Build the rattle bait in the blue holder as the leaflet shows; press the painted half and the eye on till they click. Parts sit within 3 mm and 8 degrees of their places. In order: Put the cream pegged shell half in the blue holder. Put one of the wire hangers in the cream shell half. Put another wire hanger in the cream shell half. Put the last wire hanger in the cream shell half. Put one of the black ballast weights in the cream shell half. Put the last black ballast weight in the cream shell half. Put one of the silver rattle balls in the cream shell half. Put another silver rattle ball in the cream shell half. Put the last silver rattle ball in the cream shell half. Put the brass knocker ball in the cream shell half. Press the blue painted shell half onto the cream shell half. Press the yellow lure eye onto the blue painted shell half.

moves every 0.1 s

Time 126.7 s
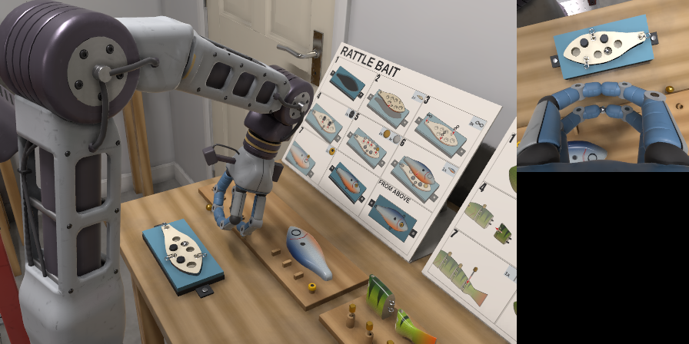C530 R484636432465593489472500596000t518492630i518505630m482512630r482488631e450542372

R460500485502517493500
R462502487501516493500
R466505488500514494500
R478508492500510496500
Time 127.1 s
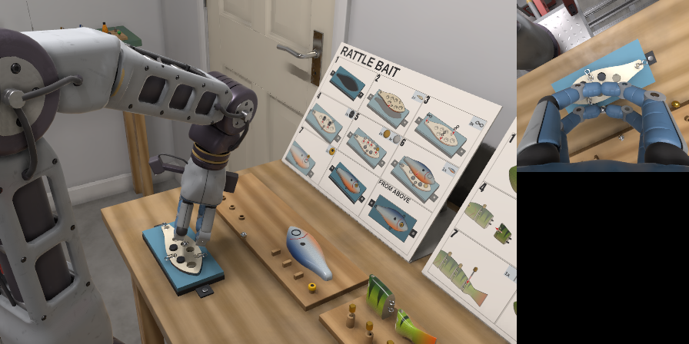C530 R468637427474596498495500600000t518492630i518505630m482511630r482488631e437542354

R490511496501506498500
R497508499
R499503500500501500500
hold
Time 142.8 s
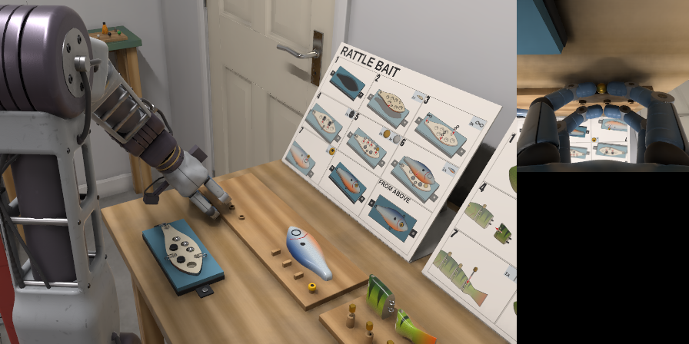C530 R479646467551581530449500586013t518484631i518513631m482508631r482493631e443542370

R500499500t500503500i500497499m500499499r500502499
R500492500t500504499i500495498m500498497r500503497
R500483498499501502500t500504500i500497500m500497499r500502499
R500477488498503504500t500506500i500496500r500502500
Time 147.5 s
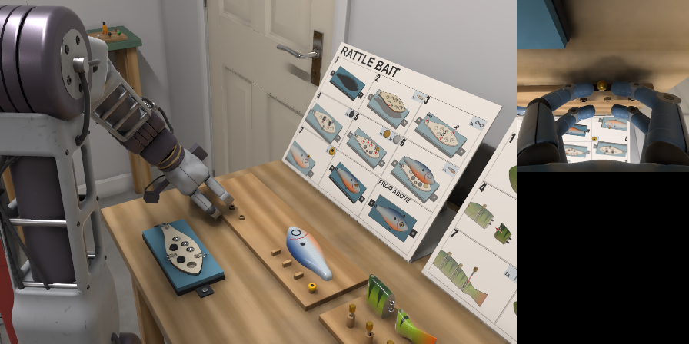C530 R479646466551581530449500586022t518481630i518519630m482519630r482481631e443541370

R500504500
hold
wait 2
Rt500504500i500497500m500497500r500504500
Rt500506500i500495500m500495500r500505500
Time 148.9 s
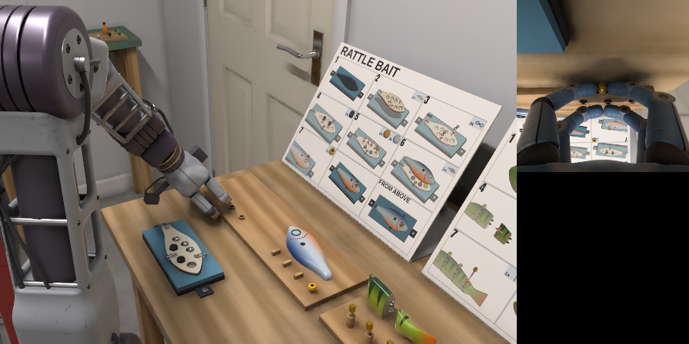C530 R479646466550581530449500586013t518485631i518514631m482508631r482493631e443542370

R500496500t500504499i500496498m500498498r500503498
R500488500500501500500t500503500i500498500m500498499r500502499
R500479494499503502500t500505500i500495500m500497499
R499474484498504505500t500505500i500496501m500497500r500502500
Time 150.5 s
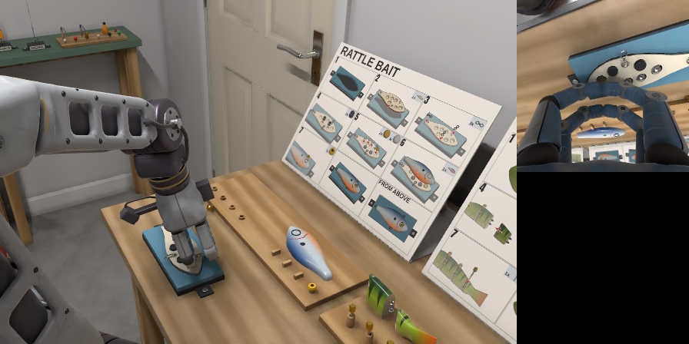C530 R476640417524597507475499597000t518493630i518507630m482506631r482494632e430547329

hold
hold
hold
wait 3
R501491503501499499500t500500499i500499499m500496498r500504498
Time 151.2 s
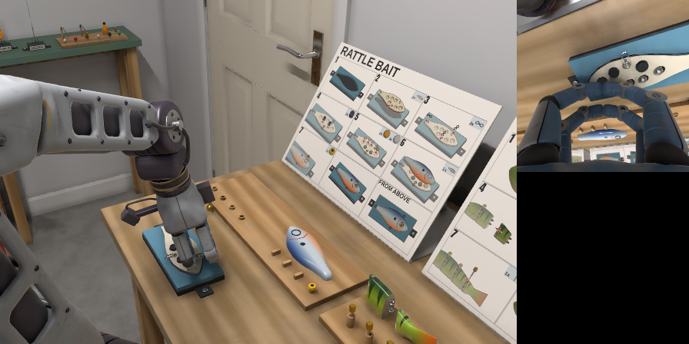C530 R476640417523597506475500597000t518493630i518507630m482506631r482494632e430547330

R501483509501498497500t500495500i500504500m500503499r500497499
R501484523501496495500t500489502i500510500m500510499r500490499
R501490537502495493500t500489501i500512501m500513500r500487499
R502495545503493491500m500510500
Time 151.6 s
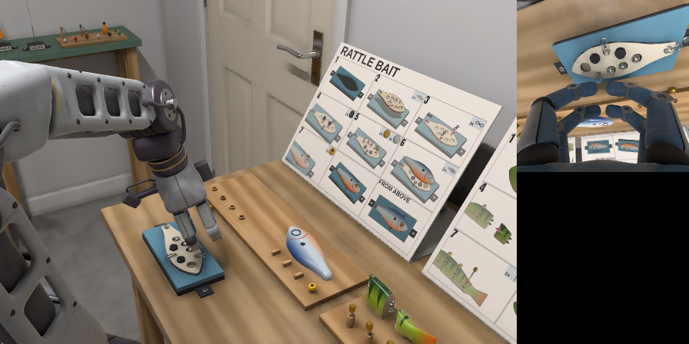C530 R477634426530595509470500595014t518484631i518514630m482513630r482487631e435546334

R502498549504492490500t500497499i500505500r500494500
R503500551504492490500
R503501551504493491500m500501500
R502502550505493491500
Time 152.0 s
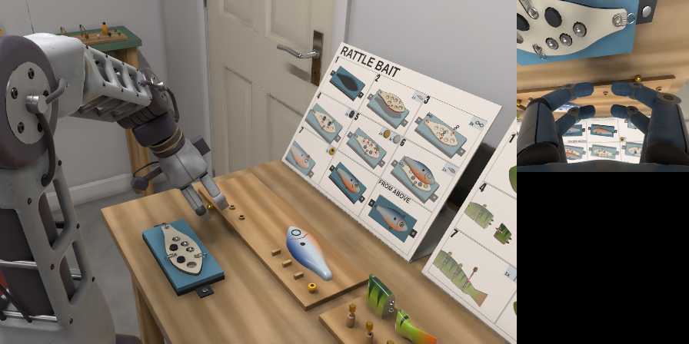C530 R478634448542589518460501592022t518481630i518519630m482519631r482481631e441542351

R502505547505493491500
R502512538505493492500
R502518527504494494500
R501517514503496496500
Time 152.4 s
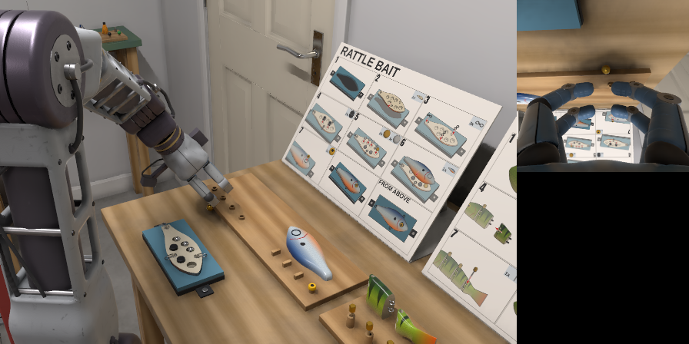C530 R479638466549583527451500587022t518481630i518519630m482519631r482481631e443541366

R501514504502498498500
R500508500501499499500
R500504499
hold
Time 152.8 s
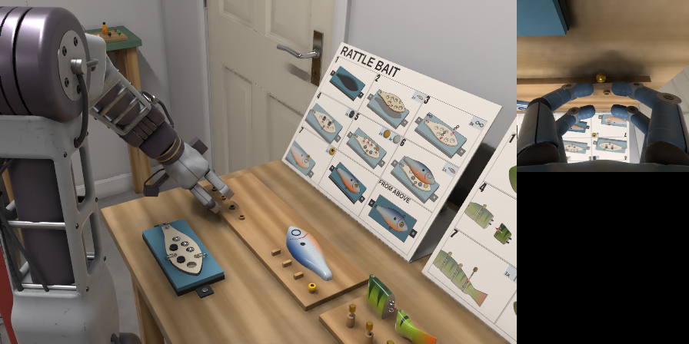C530 R479642467550581530449500586022t518481630i518519630m482519631r482481631e443541368

hold
hold
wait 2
R500505500
R500510499
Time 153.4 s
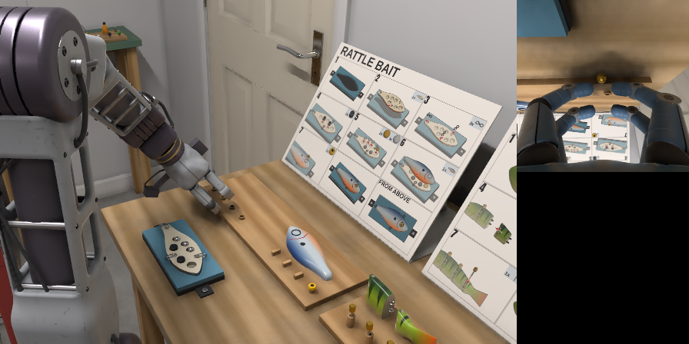C530 R479643467551581530449500586022t518481630i518519630m482519631r482481631e443541368

R500510499501500499500
R500506500
R500503500500500500500
R500501500
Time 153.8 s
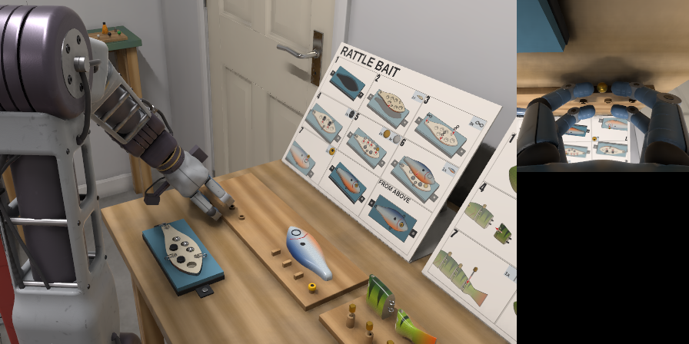C530 R479646466551581530449500586022t518481630i518519630m482519631r482481631e443542370

hold
hold
Rt500504500i500497500m500496500r500503500
Rt500505500i500495500m500495500r500505500
Rt500505500m500495500r500505500
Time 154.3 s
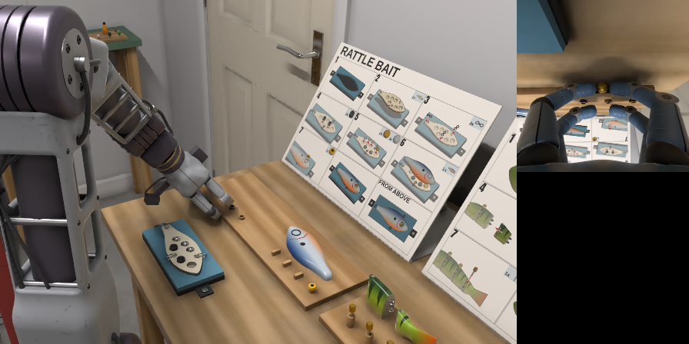C530 R479646466551581530449500586015t518485630i518516630m482515631r482484631e443542370

Rt500503500i500495500m500495500r500505500
Rt500503500i500495500m500495500r500505500
Rt500503500i500498500m500495500r500505500
Rt500498500i500501500m500495500r500505500
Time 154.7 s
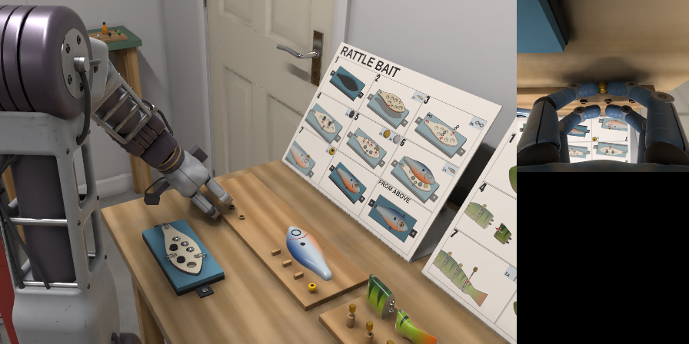C530 R479646466551581530449500586010t518487631i518513631m482510631r482489631e443542370

Rm500495500r500505500
Rm500495500r500505500
Rt500502499i500498499m500499499r500501499
R500496500t500504499i500495498m500498498r500502498
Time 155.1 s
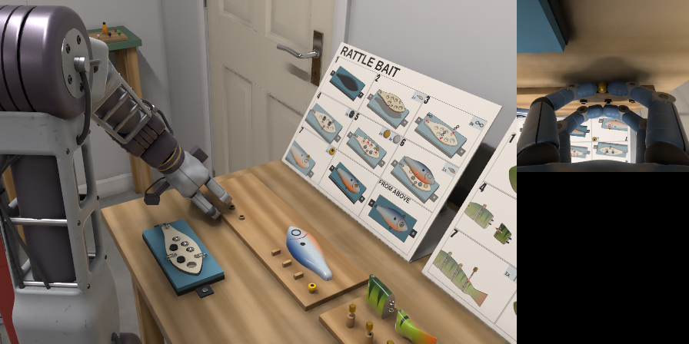C530 R479646466551581530449500586012t518486630i518514631m482507631r482493631e443542370

R500488500499501501500t500502500i500498500m500498500r500502500
R500480494498503503500m500499500r500501500
R500475484497504505500t500502499i500498499m500497498r500503498
R498478470497506507500t500503499i500497499m500496498r500504498
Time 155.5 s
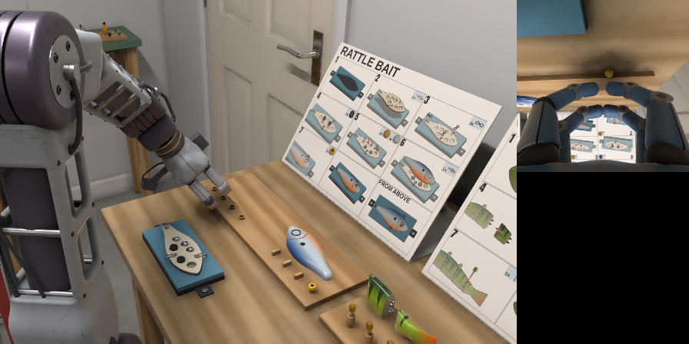C530 R479637461548584525453500588007t518488630i518511630m482506630r482493630e443541364

R497488457496507509500t500502500i500499500m500498500r500502500
R497495450495507510500t500504501i500497501r500503500
R498498447495508510500t500504501i500496501m500498500
R498499447496508510500t500505500
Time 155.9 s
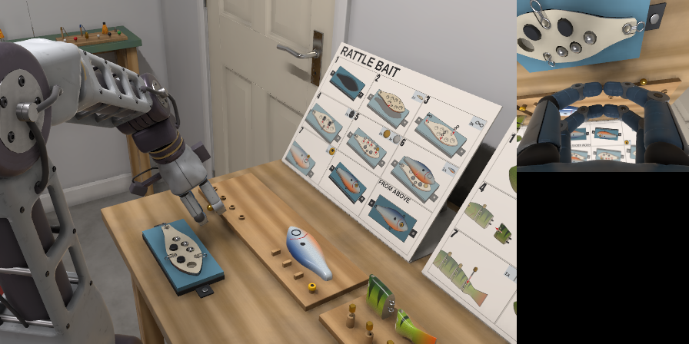C530 R478635439537592515463499593000t518493631i518508631m482507632r482494631e440543345

R497500447496508510500t500502500m500498499r500502499
R497502451496507509500t500501499i500497498m500494497r500505497
R498505458496506508500t500501499r500506497
R499508470497505506500i500497498
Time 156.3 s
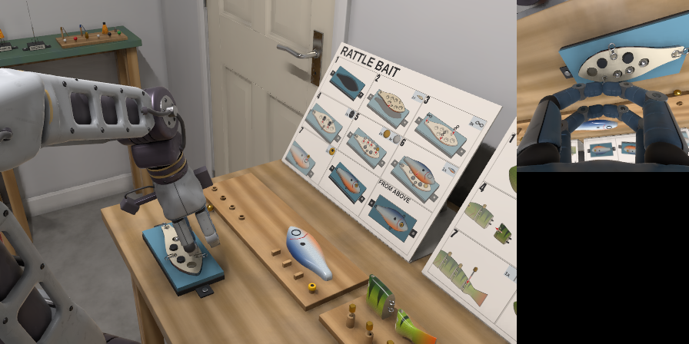C530 R476636419526596508473499596000t518494630i518507630m482506631r482494631e432547330

R499511485498504504500
R500510495
R501506498
R501503499
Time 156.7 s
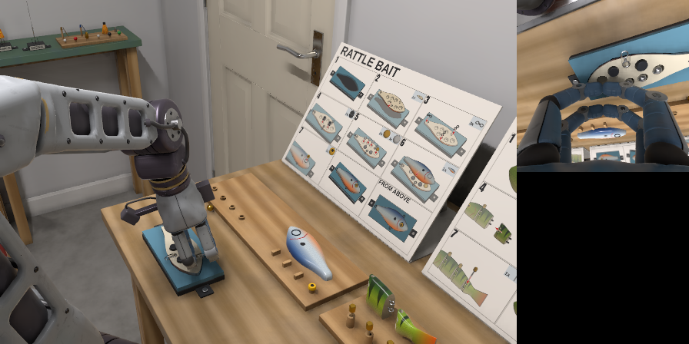C530 R476640417524597506475500597000t518494630i518507630m482506632r482494631e430547329

hold
hold
R500500500500500501500
hold
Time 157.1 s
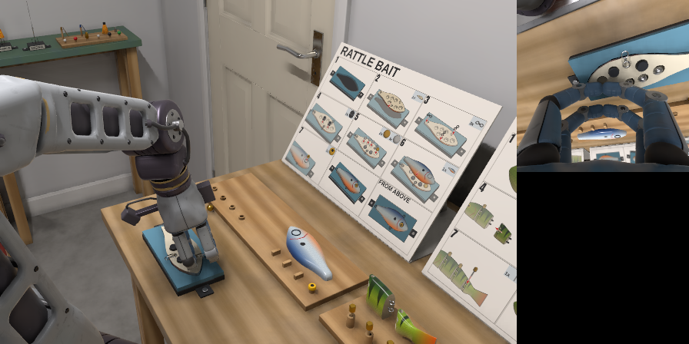C530 R476640417523597506475500597000t518494630i518507630m482506632r482494631e430547330

hold
R500491503500499499500
R500482509501498497500t500498499i500501499m500499498r500501498
R501484522502496495500t500492500i500507500m500507499r500493499
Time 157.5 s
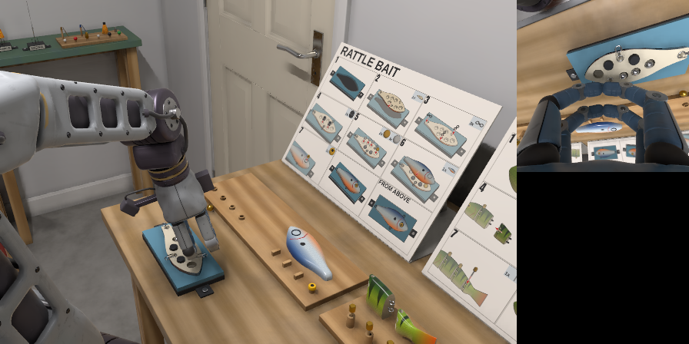C530 R476635420526596508473500596000t518492630i518507630m482506631r482494631e431547329

R501490536502495493500t500488501i500512500m500512499r500488499
R502496545502494491500t500490501i500511501m500512500r500488500
R502499549503493490500
R502501550504492490500
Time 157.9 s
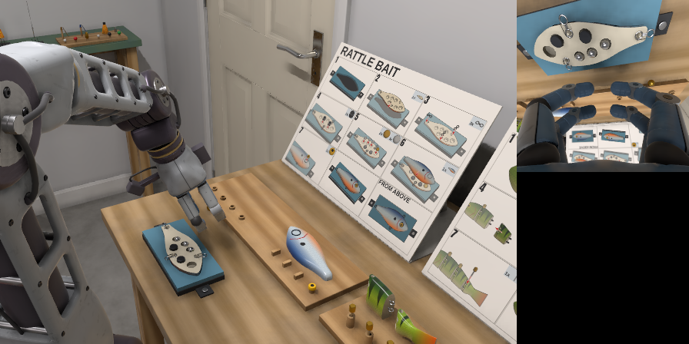C530 R477634440538592514464501593021t518481631i518518631m482518631r482482631e439543342

R502501550505492490500
R503502550505492491500
R503504548505492491500
R502511538505494492500
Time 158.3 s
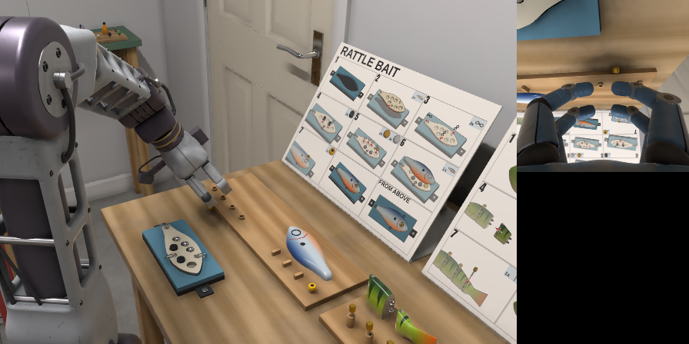C530 R479635461548585524454501589022t518481631i518519631m482519631r482481631e442541359

R501518526504495494500
R501519513503496496500
R500515504
R500508500501499499500
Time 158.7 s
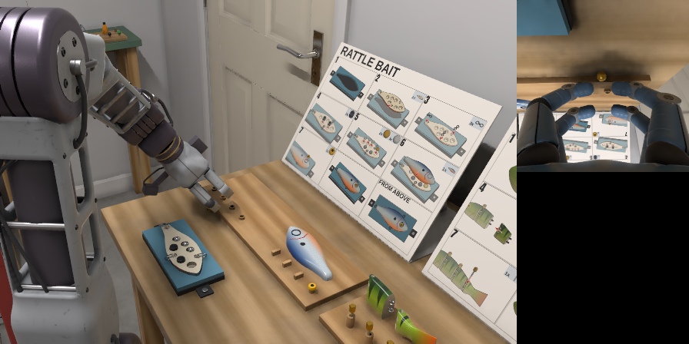C530 R479642466550581529450500587022t518481631i518519631m482519631r482481631e443541367

R500504500
hold
hold
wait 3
R501505499
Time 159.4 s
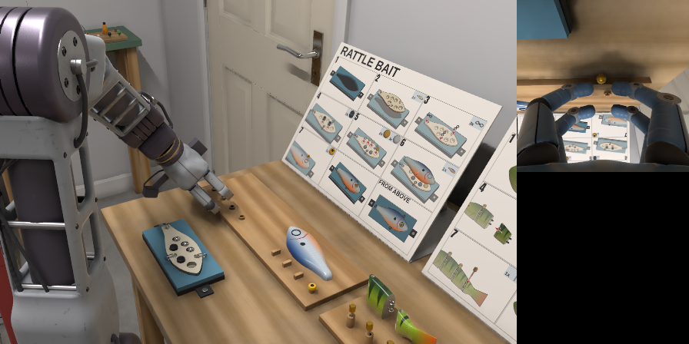C530 R479642466551581530449500586022t518481631i518519631m482519631r482481631e443541368

R502509499
R502509500
R501506500
R500504500
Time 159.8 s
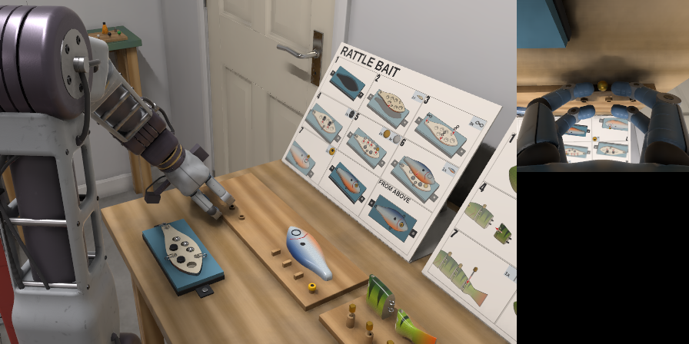C530 R480646466551581530449500586022t518481631i518519631m482519631r482481631e443542370

hold
hold
hold
Rt500505500i500496500m500496500r500504500
Rt500506500i500495500m500495500r500505500
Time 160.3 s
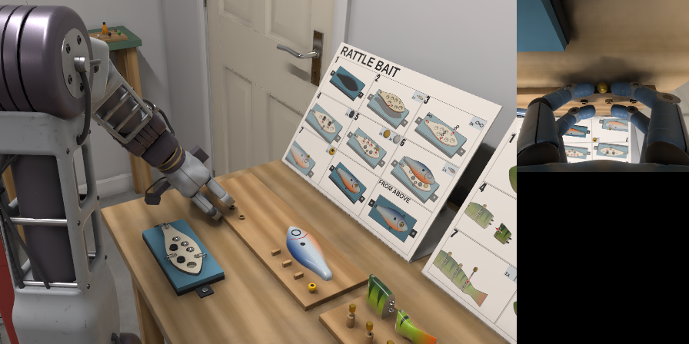C530 R480646466551581530450500586018t518483631i518517631m482518631r482482631e443542370

Rt500506500i500495500m500495500r500505500
Ri500495500m500495500r500505500
Rt500503500i500495500m500495500r500505500
Rt500497500i500500499m500495500r500505500
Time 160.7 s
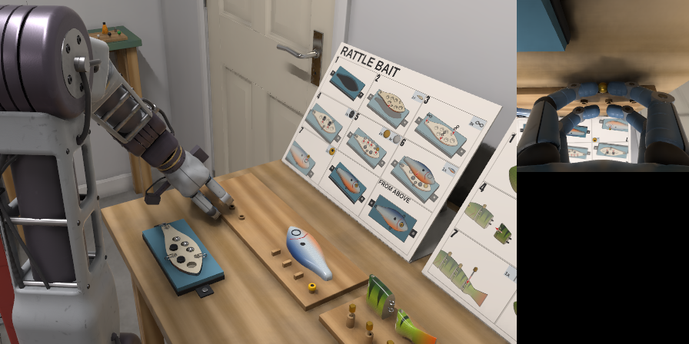C530 R479646466551581530449500586010t518487631i518514631m482512631r482488631e443542370

Rm500495500r500505500
Ri500501499m500495500r500505500
Rm500495500r500505500
Rt500503499i500498499m500498498r500502498
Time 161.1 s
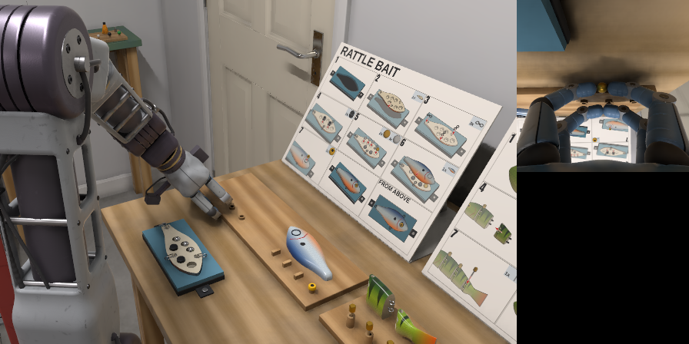C530 R480646466551581530450500586014t518484631i518514630m482507631r482493631e443542370

R500495500t500504499i500496499m500497498r500502498
R500488500t500504499r500502498
R500480494499502502500i500497499
R499475484498504505500t500502500i500498500r500503499
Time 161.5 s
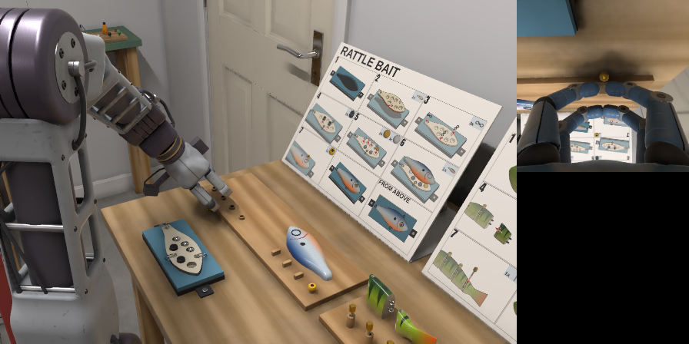C530 R479640464549582528451500587006t518489630i518511629m482506630r482493630e443541367

R498478470496506507500t500501501i500500502m500499501r500501501
R498488457495507509500t500504501i500497502m500498501r500503501
R497495449495508510500t500505501i500496501r500503500
R497498447496508510500t500505500i500495500m500497499
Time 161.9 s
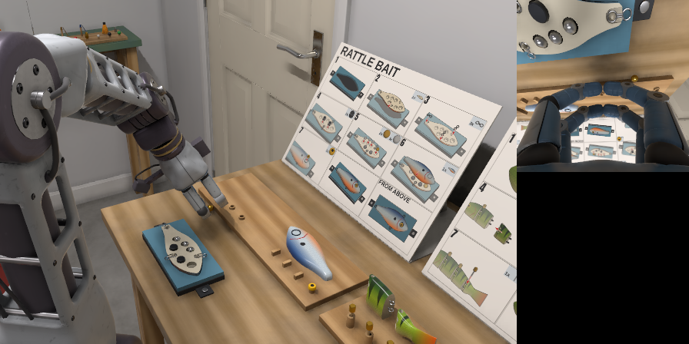C530 R478635445540590518461499592000t518493631i518508631m482507632r482494632e441542350

R497499447496508510500t500501499i500498499m500496498r500504498
R497500447495508510500t500501499i500496498m500494497r500506497
R497502452496508510500
R498505459497507508500t500502499
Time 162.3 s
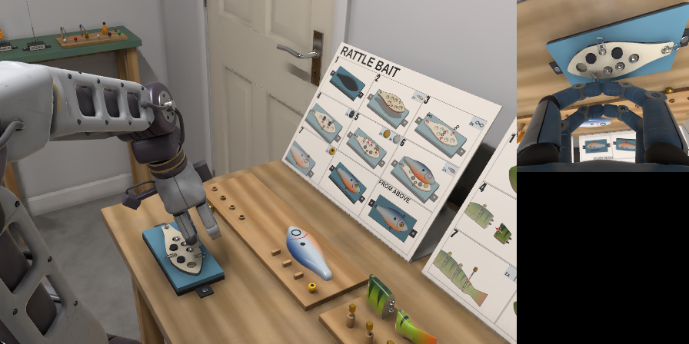C530 R476636423528595510471499596000t518493631i518506630m482506632r482494632e434546332

R499508470497505506500
R500511484498503504500
R500510494
R500506498
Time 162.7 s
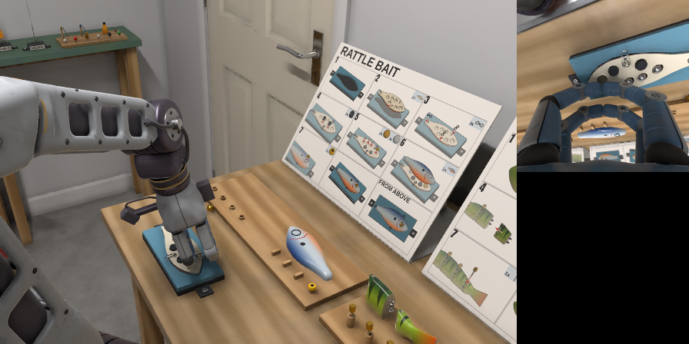C530 R476640417524597507475500597000t518493630i518506630m482506632r482494632e430548329

R500503500
hold
hold
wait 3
R500491503t500500499i500499498m500496497r500504497
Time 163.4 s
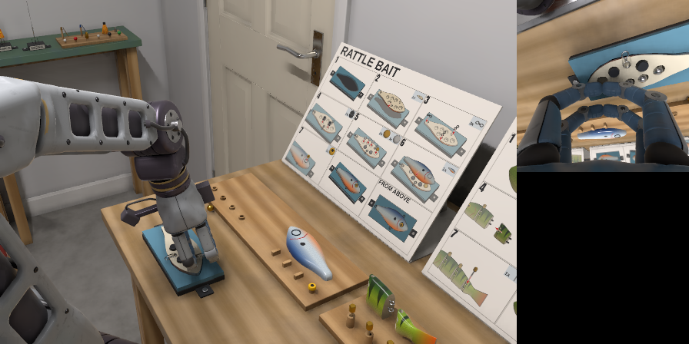C530 R476640417524597507475500597000t518493630i518506630m482506632r482494632e430547329

R500483508500499498500t500495500i500505500m500503499r500497499
R500485522501496494500t500489502i500511500m500510499r500489499
R500491536503494491500t500489501i500512501m500512500r500487500
R500496545503493490500m500510500r500490500
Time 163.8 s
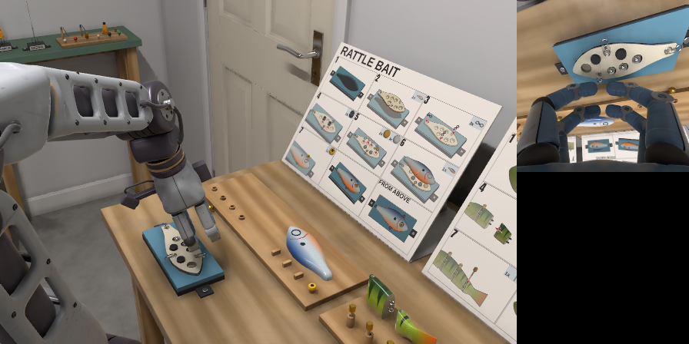C530 R476634426531595510470500595014t518484632i518515630m482513631r482486631e435546333

R500499548504493489500t500497499
R500501550505493489500
R500500550505492489500
R500502549505492490500
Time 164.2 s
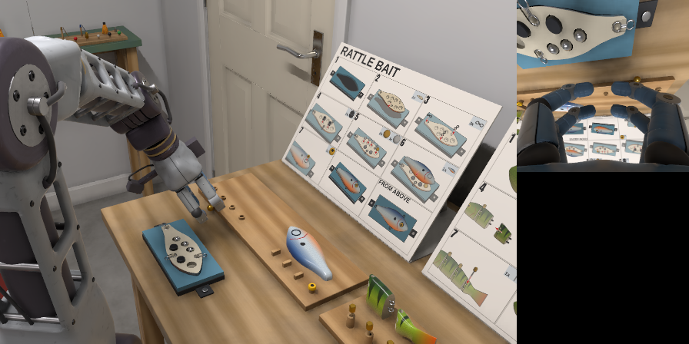C530 R477634448545587519460501592022t518481631i518519631m482519631r482481631e441542349

R501506546506493490500
R501513536505494491500
R500520524504494493500
R500519512503496495500
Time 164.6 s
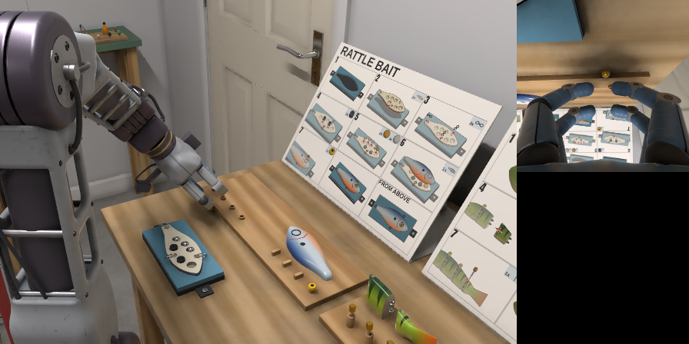C530 R477639464553580529452501587022t518481631i518519631m482519631r482481631e442541364

R500514503502498497500
R500508499
R501504499
R501501500501500500500
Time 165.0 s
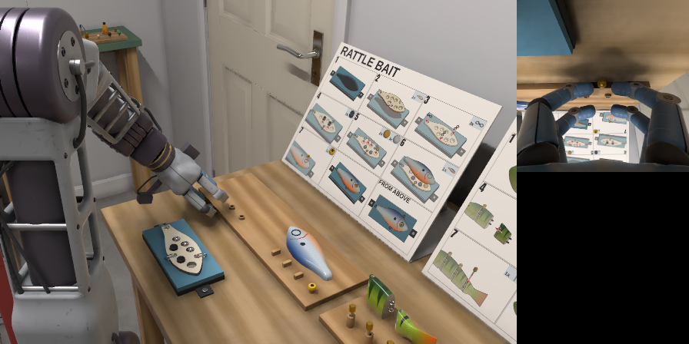C530 R477643465555578531450500587022t518481631i518519631m482519631r482481631e442541367

R500500500
hold
hold
hold
R503504501
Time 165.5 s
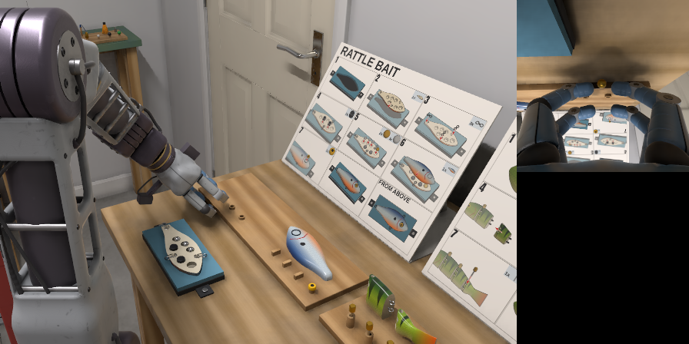C530 R477643465555577532450500587022t518481631i518519631m482519631r482481631e442541367

R505507502
R505506502
R503504501
R502503501
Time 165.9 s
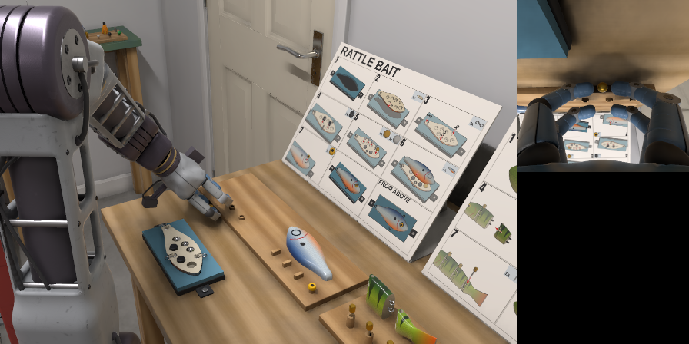C530 R479646466555578532450500587022t518481631i518519631m482519631r482481631e443541369

hold
hold
R500500500
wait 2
Rt500504500i500496500m500496500r500504500
Rt500506500i500495500m500495500r500505500
Ri500495500m500495500r500505500
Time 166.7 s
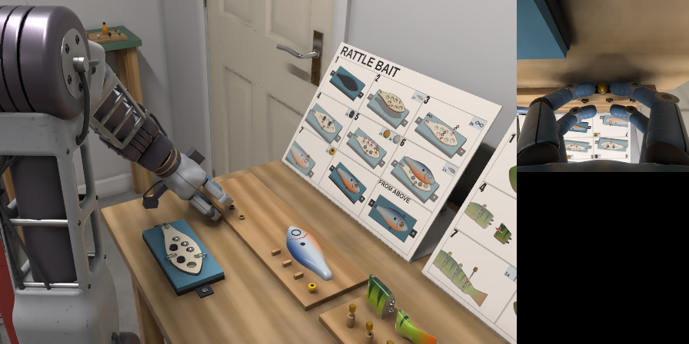C530 R479646466555577532450500587016t518484631i518516631m482516631r482484631e443541370

Rt500504500i500495500m500494500r500505500
Ri500495500m500495500r500505500
Rt500498500i500499500m500495500r500505500
Ri500500499m500494500r500505500
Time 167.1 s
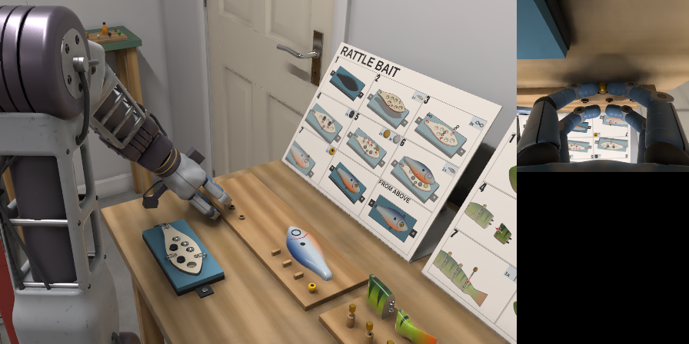C530 R479646466555577532450500587010t518487631i518513632m482510631r482490631e443541370

Rm500494500r500505500
Rt500501499i500499499m500498499r500503499
Rt500504499i500495498m500498498r500503498
hold
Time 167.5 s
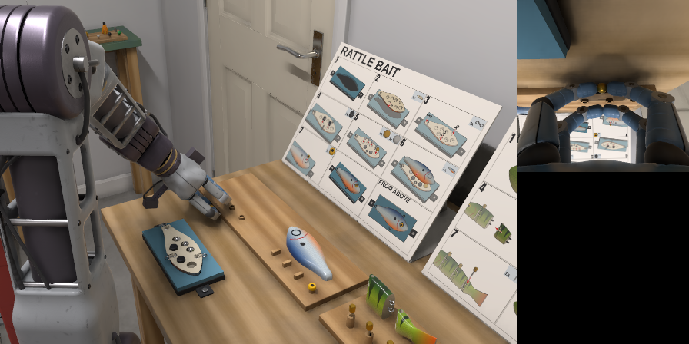C530 R479646466555577532450500587011t518486630i518513630m482507631r482493630e443541370

Rm500497498
Ri500496499
hold
hold
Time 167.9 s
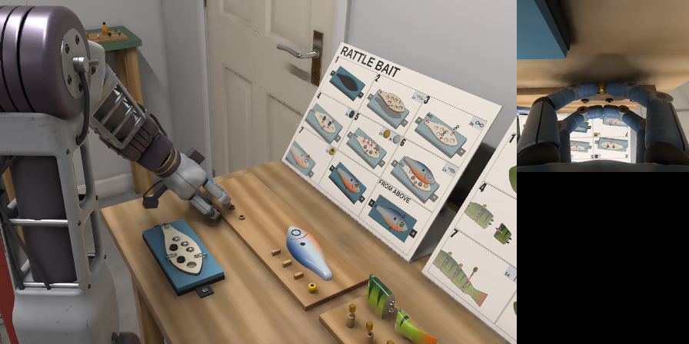C530 R479646466555577532450500587009t518487631i518512631m482506630r482493630e443541370

R499499500
R498498499
R497496498
R497493498
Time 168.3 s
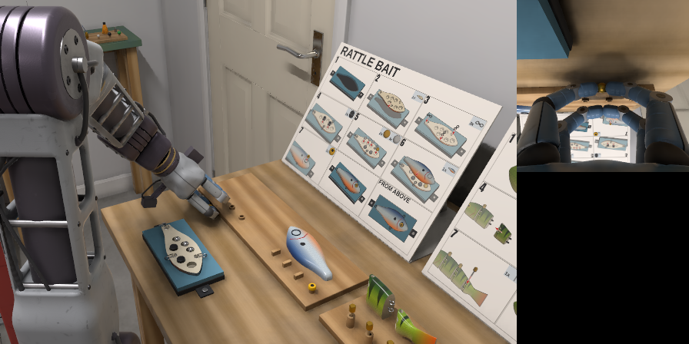C530 R478645465555577532450500587009t518487631i518512631m482506630r482493630e443541369

R498487498499500501500
R499482496498501502500
R499480485497504505500
R499482472496506508500
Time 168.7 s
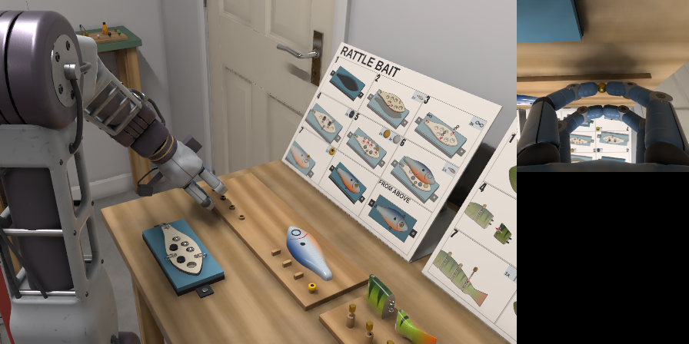C530 R478638462552580528452500588009t518487631i518512631m482506630r482493630e442541362

R499489460496507509500
R499495453495507510500
R499498450494507511500
R499499451495508512500
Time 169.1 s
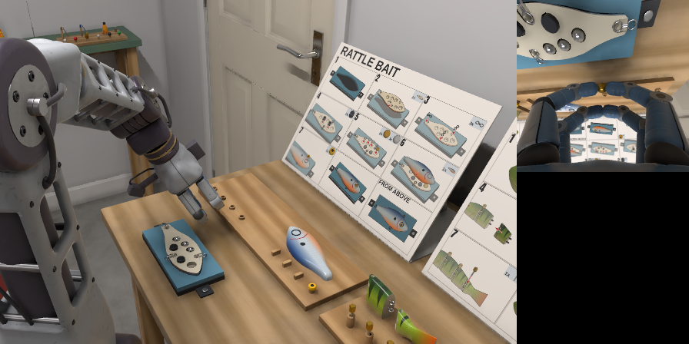C530 R477635443542589518461500592009t518487631i518512631m482506630r482493630e440543345

R499501451495508512500
R499501453495508511500
R500504459496507509500
R500507467497505508500
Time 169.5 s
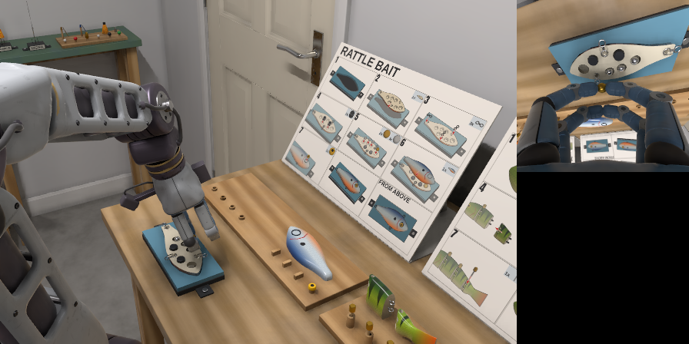C530 R476636423529595509471500596009t518487631i518512631m482506630r482493630e433547331

R500510480498504506500
R500511492
R501508498499501501500
R501503499
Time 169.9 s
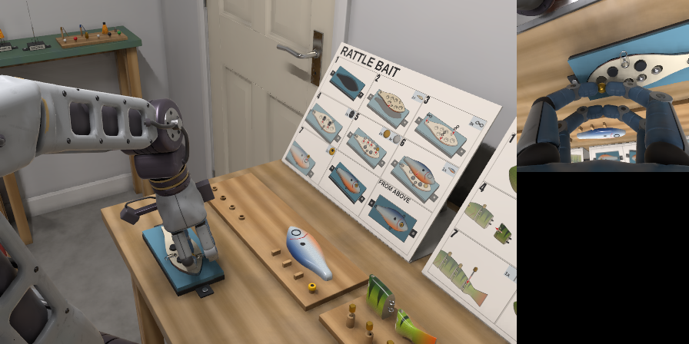C530 R476640417524597506475500597009t518487631i518512631m482506630r482493630e430547330

hold
hold
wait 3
R499503500
R498505500
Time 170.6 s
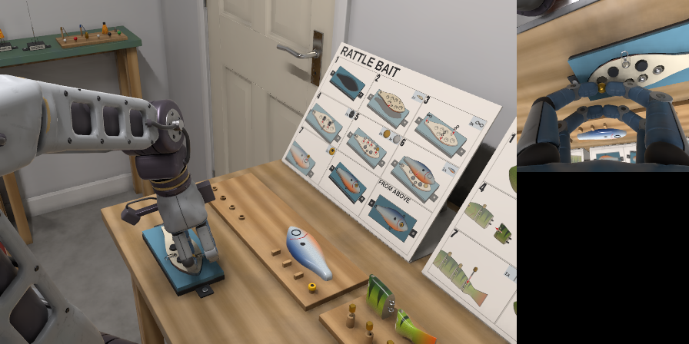C530 R476640417523597506475500597009t518487631i518512631m482506630r482493630e430547330

R499505500
R500504500
hold
hold
